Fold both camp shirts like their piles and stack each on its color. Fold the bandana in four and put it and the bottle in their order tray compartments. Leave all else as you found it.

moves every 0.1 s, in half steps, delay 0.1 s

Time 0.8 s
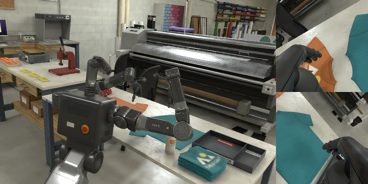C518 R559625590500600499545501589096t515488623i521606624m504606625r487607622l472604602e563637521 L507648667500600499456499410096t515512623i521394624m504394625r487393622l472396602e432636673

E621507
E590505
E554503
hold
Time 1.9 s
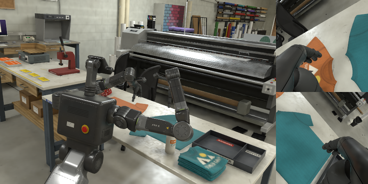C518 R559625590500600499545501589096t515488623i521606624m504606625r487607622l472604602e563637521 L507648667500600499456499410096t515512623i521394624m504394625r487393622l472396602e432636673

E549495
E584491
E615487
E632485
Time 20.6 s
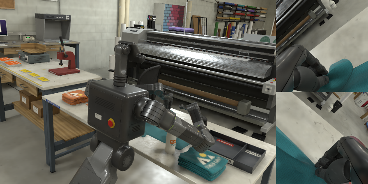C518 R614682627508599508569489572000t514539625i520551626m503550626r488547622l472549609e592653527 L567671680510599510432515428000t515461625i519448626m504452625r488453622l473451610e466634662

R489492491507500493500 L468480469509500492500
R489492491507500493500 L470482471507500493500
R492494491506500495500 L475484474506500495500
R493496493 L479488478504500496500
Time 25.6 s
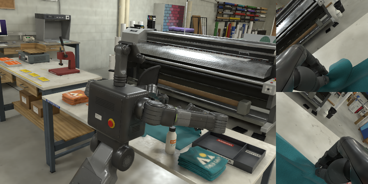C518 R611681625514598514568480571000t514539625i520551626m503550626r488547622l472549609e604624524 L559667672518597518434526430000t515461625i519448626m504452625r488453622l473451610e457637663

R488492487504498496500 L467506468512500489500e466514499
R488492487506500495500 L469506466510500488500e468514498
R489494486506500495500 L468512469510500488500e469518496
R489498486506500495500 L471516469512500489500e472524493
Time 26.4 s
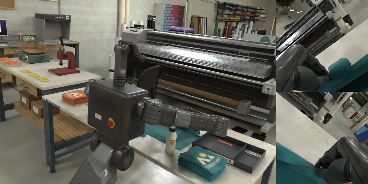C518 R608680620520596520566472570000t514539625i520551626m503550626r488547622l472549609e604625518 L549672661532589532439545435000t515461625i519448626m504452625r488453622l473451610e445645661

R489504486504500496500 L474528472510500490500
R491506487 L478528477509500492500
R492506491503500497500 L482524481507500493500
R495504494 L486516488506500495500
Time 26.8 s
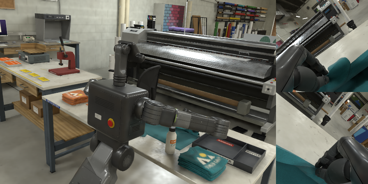C518 R606681618521595522565469569000t514539625i520551626m503550626r488547622l472549609e604627516 L545677656537585538442553438000t515461625i519448626m504452625r488453622l473451610e441650659

L492508494
hold
hold
hold
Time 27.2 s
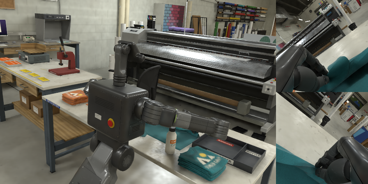C518 R605682618522595523565469569000t514539625i520551626m503550626r488547622l472549609e604628516 L544679655538584539443555439000t515461625i519448626m504452625r488453622l473451610e440651658

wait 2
R499498499
R499500499501500499500 L497500497501500499500
R499504499 L497504497
R499506499 L497510497503500497500
R499506499501500499500 L499510499503500497500
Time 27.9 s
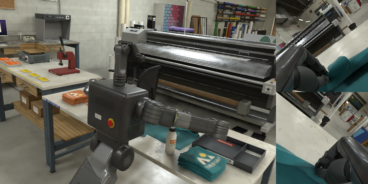C518 R605683618522595523565468569000t514539625i520551626m503550626r488547622l472549609e604628516 L544680655539583540443556439000t515461625i519448626m504452625r488453622l473451610e440652657

R499506499 L499512499504500496500
R497506497 L499510499
R497506497501500499500 L497512497503500497500
R497508497 L497510497504500496500
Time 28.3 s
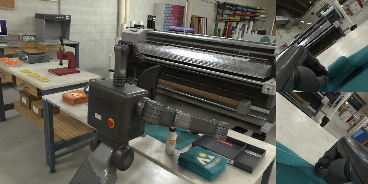C518 R605684617523594524565467568000t514539625i520551626m503550626r488547622l472549609e604629516 L544682655541581542444558441000t515461625i519448626m504452625r488453622l473451610e439653656

R499508499501500499500 L496512498e499504499
R499508499 L496512498504500496500
R496506498500500497500 L497510497
R496506498 L497510497503500497500
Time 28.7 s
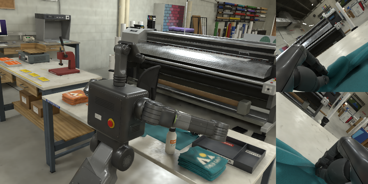C518 R605686617524594524565466568000t514539625i520551626m503550626r488547622l472549609e603631516 L543685655542579544446561442000t515461625i519448626m504452625r488453622l473451610e439655656

R497506497501500499500 L499510499503500497500
R500506497 L499510499503500497500
R500502497501500499500
R499500499e501494501 L499500499
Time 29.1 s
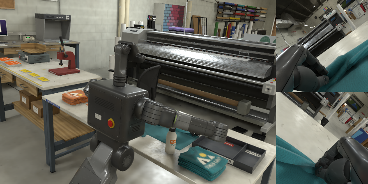C518 R605687617525594525564465568000t514539625i520551626m503550626r488547622l472549609e603632515 L543686655544578545447562443000t515461625i519448626m504452625r488453622l473451610e439656655

hold
hold
hold
hold
R499494499499500501500t505531486i499482492 L497492497t504469486i500519492
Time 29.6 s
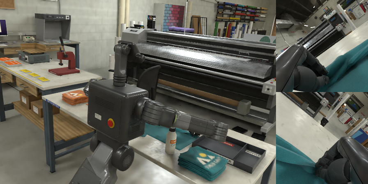C518 R605688617525594525564465568000t514539625i520551626m503550626r488547622l472549609e603631516 L543687655544578545447562443000t515461625i519448626m504452625r488453622l473451610e438656655

R497488497497500503500t504521491i500491496m501498497r499506500l499505501 L495486494499500501500t503479491i501511495m500501497r499494500l499495500
R496482493494500505500t502501497i501507500m501510499r499513500l498514501 L488478490496500504500t501499497i501494499m500487500r500487500l498488501
R492476488491500508500t501486500i500516501m501514500r500517500l499520500 L481474485491500508500t500513499i500485500m500481500r500479500l499479500
R489472486490500512500t501482500i499518499m501515500r500517500l501516499 L476472484488500511500t499518500i500482499m500484500r500485500l500482500
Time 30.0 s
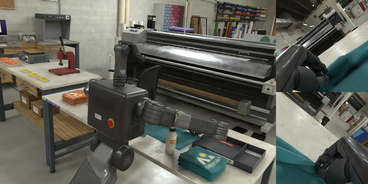C518 R604685616522595522566469569006t515537623i521558626m504559625r487559622l470562610e604629515 L542684653542580542445559441006t516462623i521442625m504440625r487440622l471439610e438655656

R488468487487500512500t500485501m500512500r501511500 L475470485487500512500m500489500r500490500l501490499
R488466490488500511500t500494500i500505499m500506500l502504499 L478470494484500515500t500506501i500494500r500495500l501496499
R490462495490500510500t500499500 L480470502484500518500i500499500e501466521
R490462498490500510500 L481468509482500519500i500501500
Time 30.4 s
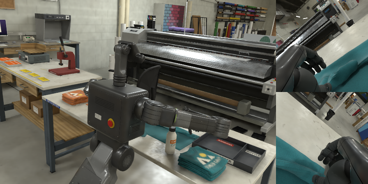C518 R602679614514598515567480571032t515523624i521570625m504570625r488570622l473572609e605624515 L537679652533588534440548436033t515477625i521429625m504430625r487430622l472428609e437650658

R492460500490500510500l500501500 L481468509481500518500
R492458500490500510500 L477466513481500518500
R493456501490500510500e504466513 L474466516481500518500
R493456504490500510500e502466517 L473464518481500518500
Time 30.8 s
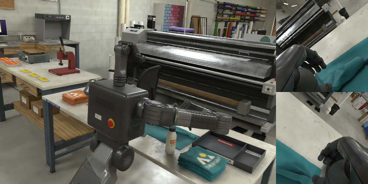C518 R601672614508599508569489572032t515523624i521570625m504570625r488570622l473572609e606619517 L533673654522595523435532431032t515477625i521430625m504430625r487429622l472428609e435643662

R491454505490500510500e501468518 L474464519481500518500
R491454505491500508500 L474462522483500516500
R491456505491500508500 L477466522484500515500
R493464504493500507500 L480470519487500512500
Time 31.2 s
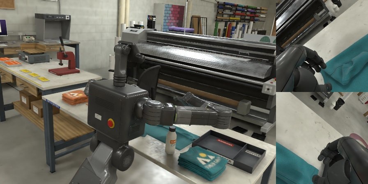C518 R599664615502600502569497572032t515523624i521570625m504570625r488570622l473573609e606613520 L527667657512599511432516428032t515477625i521430625m504430625r487429622l472428609e433635665

R494470503 L485478514490500510500
R497484500497500503500 L490486507
hold
hold
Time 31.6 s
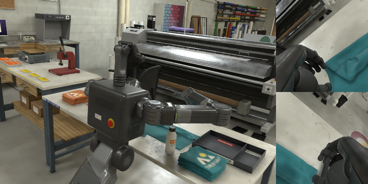C518 R599660615500600499569501572032t515523624i521570625m504570625r488570622l473573609e606611521 L525664659508599506432510427032t515477625i521430625m504430625r487429622l472428609e431633665

hold
hold
hold
R500500497
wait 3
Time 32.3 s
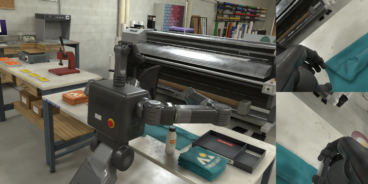C518 R599661615500600499569501572032t515523624i521570625m504570625r488570622l473573609e606612521 L525664659508599507432510427032t515477625i521430625m504430625r487429622l472428609e431633665

B499500500
B491500499
B476500499
B460501498
B451501498
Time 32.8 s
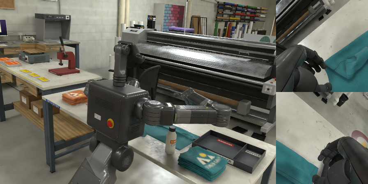C518 R596662612499600498569502572032t515523624i521570625m504570625r488570622l473573609e600611514 L522665656507600506432509428032t515477625i521430625m504430625r487429622l472428609e426633659

B450501497
B459500498
B474500498
hold
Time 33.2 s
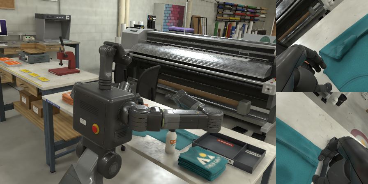C518 R581659595500600500570500572032t515523624i521570625m504570625r488570622l473573609e588612502 L508663640508599507431511428032t515477625i521430625m504430625r487429622l472428609e415633647

hold
hold
hold
hold
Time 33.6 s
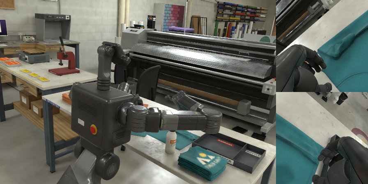C518 R582661596499600499570501572032t515523624i521570625m504570625r488570622l473573609e588612502 L509665641508600506431510428032t515477625i521430625m504430625r487429622l472428609e415633647

hold
hold
hold
hold
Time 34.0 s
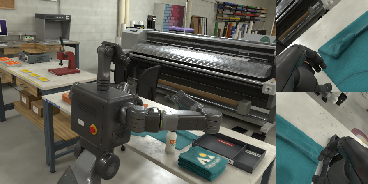C518 R582660595500600499570501572032t515523624i521570625m504570625r488570622l473573609e588612501 L508664640508599507431510428032t515477625i521430625m504430625r487429622l472428609e415633647

hold
hold
R489498500499502499500t500498500i500502500m500502500r500503500l500502500 L496500490t500503499i500497500m500497500r500497500l500497500
R477500505497506497500 L493504484499500501500
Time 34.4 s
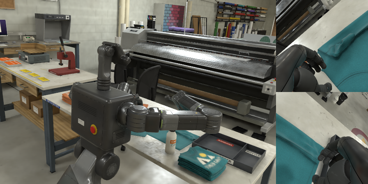C518 R582661595500600499570501572032t515523624i521570625m504570625r488570622l473573609e588612502 L509664640508599507431510428032t515477625i521430625m504429625r487429622l472428609e415633647

R460506513496512496500i500501500 L491512473496500504500t500502500m500498500
R450510517493516493500 L488516467494498506500
R445516514492518491500 L488522462494498506500
R446520510490518493500 L491526459494498506500
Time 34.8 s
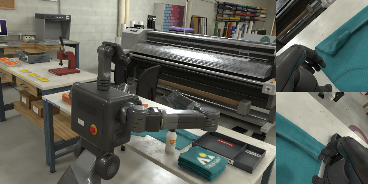C518 R575662598503600495575501566036t515521624i521572625m504572625r488573622l473574609e586612512 L507667635505600504431507427037t515479624i521427625m504427625r487426622l472425609e416635647

R453524506490518493500 L491528462494500506500
R460526502490518493500 L491528464494500506500
R469530494493514493500 L491530467497500506500
R476534487494510494500e490512524 L492532466497500503500
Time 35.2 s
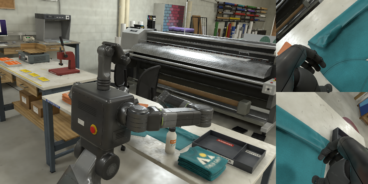C518 R566667599507599489583501556036t515521624i521572625m504572625r488573622l473574609e583615522 L505673628502600500432501427037t515479624i521427625m504427625r487426622l472425609e418638646

R483538483497506497500e496514510 L491536467
R489542480e499518499 L492536472499500501500
R492546480e502526493 L494540473
R496546482e502524490 L498536477
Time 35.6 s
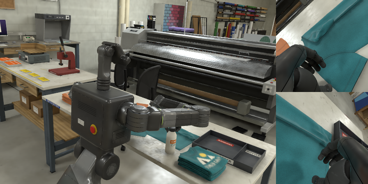C518 R563675596508599487585500553036t515521624i521572625m504572625r488573622l473574609e582618523 L504680622500600499432500427037t515479624i521427625m504427625r487426622l472425609e419643644

R499538484 L499532482
R500528486 L500520489
R500514492 L499512493
hold
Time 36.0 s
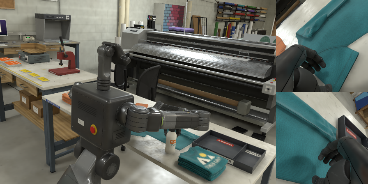C518 R563682593508599487585500553036t515521624i521572625m504572625r488573622l473574609e582621522 L504686620500600499432499427037t515479624i521427625m504427625r487426622l472425609e419646643

hold
hold
R499498496
R500502494 L499500499
R499506493501498499500 L499502499
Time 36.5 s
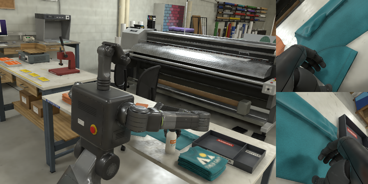C518 R563683593508599487585500553036t515521624i521572625m504572625r488573622l473574609e582621521 L503686620500600499432499427037t515479624i521427625m504427625r487426622l472425609e419646643

R499510493 L497506497
R499510493501498499500 L497506497
R502510493 L497506497
R502510493501498499500 L499504499
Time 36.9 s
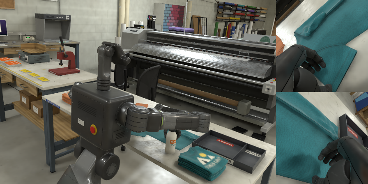C518 R563685592509599488584499554036t515521624i521572625m504572625r488573622l473574609e582623520 L503687619500600499432499427037t515479624i521427625m504427625r487426622l472425609e418646642

R502510493 L500504497
R500510494501498499500 L500506497
R500510494501498499500 L499506499
R500510494 L499506499
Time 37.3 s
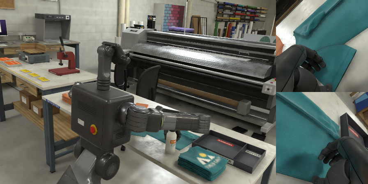C518 R563687591510599488583498555036t515521624i521572625m504572625r488573622l473574609e583624519 L503689619500600499432499427037t515479624i521427625m504427625r487426622l472425609e418647642

R500506494 L499502499501498499500
R499500496501500499500
hold
hold
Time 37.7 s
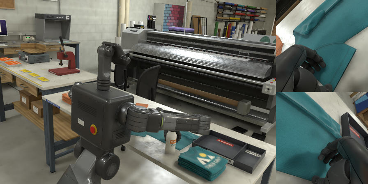C518 R564688591511599489583497555036t515521624i521572625m504572625r488573622l473574609e583625519 L503690619501600499432500427037t515479624i521427625m504427625r487426622l472425609e418647642

hold
R501500499 L499498499
R501502499 L499502499
R500504497 L499504499
R500504497 L499506499
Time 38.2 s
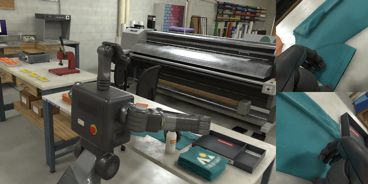C518 R564689591511599489583497555036t515521624i521572625m504572625r488573622l473574609e583625519 L503690619501600499432500427037t515479624i521427625m504427625r487426622l472425609e418648642

R500504497 L499504499
R500504497 L499504499
R499504499
L499502499
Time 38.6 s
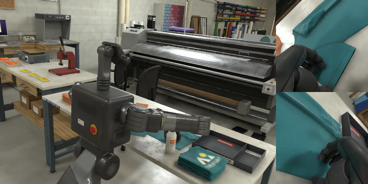C518 R564690590511599489583497556035t515521624i521572625m504572625r488573622l473574609e583625518 L503691619501600499432500427037t515479624i521427625m504427625r487426622l472425609e418648642

hold
hold
R500502497t500503500i500497500m500497500r500496500l500496500 L500502500t500496500i500502500m500503500r500504500l500504500
R503502500t500504500i500495500m500495500r500494500l500495500 L503502503t500494500i500504500m500504500r500506500l500505500
R507504502t500504500r500494500l500495500 L504502504i500504500m500504500r500506500l500505500
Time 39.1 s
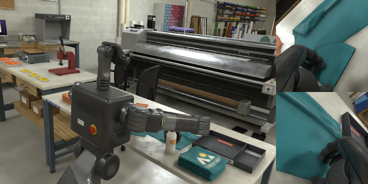C518 R564690591511599489583497555031t514523624i521569625m504570625r488569622l473571609e583625518 L503691620501600500432500426032t515476624i521429625m504429625r487430622l472428609e418648642

R508504503t501504500i500495500m500495500r500494500l500495500 L507504504t500495500i500504500m500504500r500506500l500505500
R508502503i500495500m500495500r500494500l500495500 L508504506t500496500i500504500m500504500r500506500l500505500
R510504504t501503500i500496500m500495500r500494500l500495500 L507502507t500496500i500504500m500504500r500506500l500505500
R510504504t501503500i500495500m500495500r500494500l500495500 L507502507t500496500i500504501m500504501r500506500l500505500
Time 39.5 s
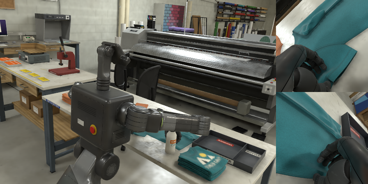C518 R566690592511599489583497556021t515527624i521563625m504563625r488562622l472565609e583625518 L505691621501600499432500427021t515471624i521435625m504435625r487437622l472434609e418648642

R510504504t500503500i500496500m500495500r500494500l500495500 L507504507t500496500i500503501m500504501r500506500l500505500
R508504503t500503500i500496500m500495500r500494500l500495500 L507504507t500495500i500504500m500504500r500506500l500505500
Rt500504500i500496500m500495500r500494499l500495500 Lt500495500i500505500m500505500r500506499l500505500
R503502500t501504500m500495500r500494499l500495500 L501502501t500495500i500504500m500504500r500506499l500505500
